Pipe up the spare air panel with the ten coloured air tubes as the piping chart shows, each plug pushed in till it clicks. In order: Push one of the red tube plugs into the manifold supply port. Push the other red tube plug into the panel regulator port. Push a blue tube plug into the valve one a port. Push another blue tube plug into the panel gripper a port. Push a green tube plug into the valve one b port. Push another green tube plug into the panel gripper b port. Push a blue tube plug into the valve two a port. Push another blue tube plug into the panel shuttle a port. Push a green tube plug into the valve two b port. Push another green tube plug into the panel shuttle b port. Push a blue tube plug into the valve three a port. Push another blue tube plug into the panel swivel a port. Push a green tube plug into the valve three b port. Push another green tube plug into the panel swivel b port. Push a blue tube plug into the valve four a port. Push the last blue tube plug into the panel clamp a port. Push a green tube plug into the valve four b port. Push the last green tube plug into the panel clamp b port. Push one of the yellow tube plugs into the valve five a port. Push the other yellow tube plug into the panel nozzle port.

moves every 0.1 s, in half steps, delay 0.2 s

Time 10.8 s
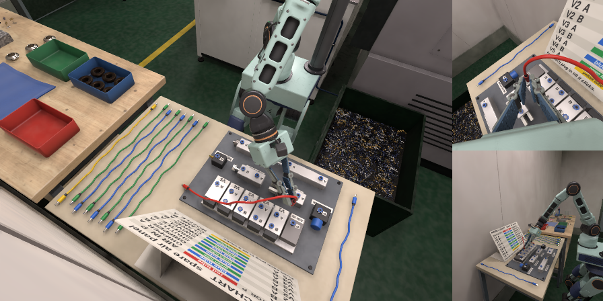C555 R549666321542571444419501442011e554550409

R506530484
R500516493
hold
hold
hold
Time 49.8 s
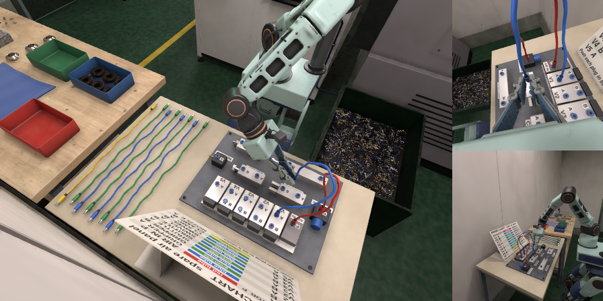C555 R555668340561571466451500413011e568559399

R510528493
R502516499
hold
hold
hold
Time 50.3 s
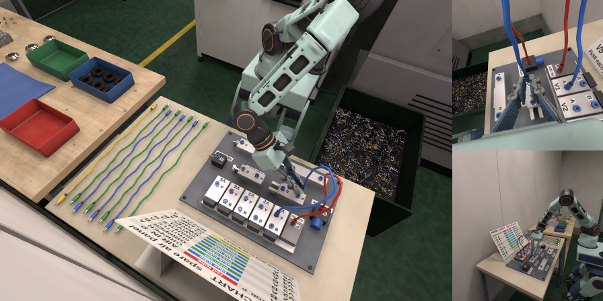C555 R559674338562571465451500413011e569563396

hold
hold
R498508501498500497500
R497518502498500494500
R497522502498500494500
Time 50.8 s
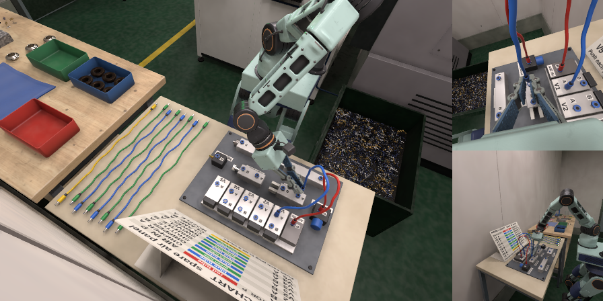C555 R559675338562570465451500413011e569563395

R501520502
R501522502
R499524498
R500528500
R500528500502500503500e507520486
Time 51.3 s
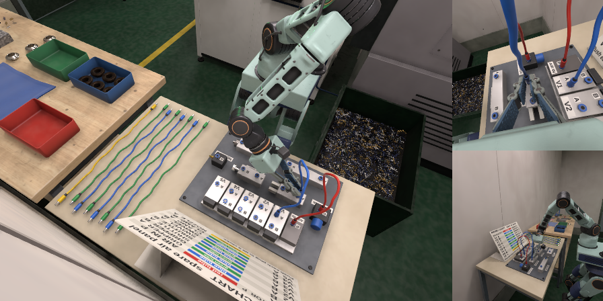C555 R559680338565567464451500413011e566568391

R500526500
R500518500
R500508500
R502496499
R500494500
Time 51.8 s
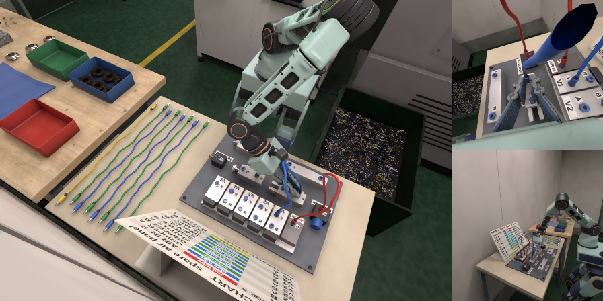C555 R559681338565567464451500413011e567569390

hold
hold
hold
hold
R500496500499500498515
R500496500499500498511
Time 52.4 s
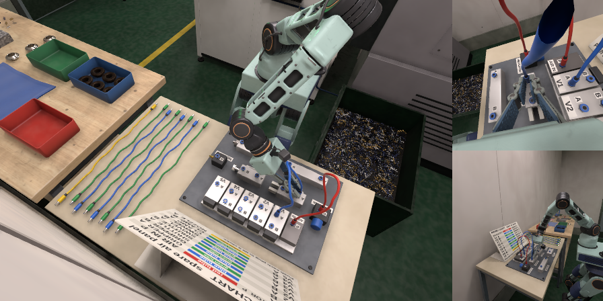C555 R559681338563569465451501413011e568568391

hold
hold
hold
hold
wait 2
R482480510
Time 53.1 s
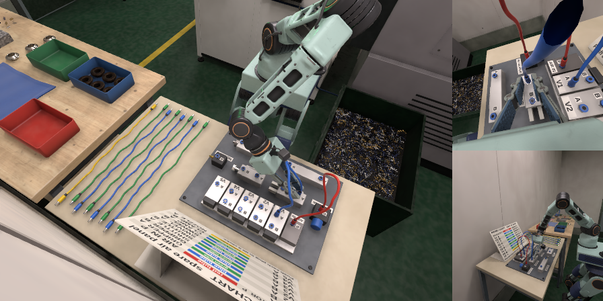C555 R559680338564568464451500413022e567568391

R464462522503502501500
R450456534511508502500e492468527
R449462539521514505500e502468532
R455472540527518508500e510470532
R457480541530520509500e515476529
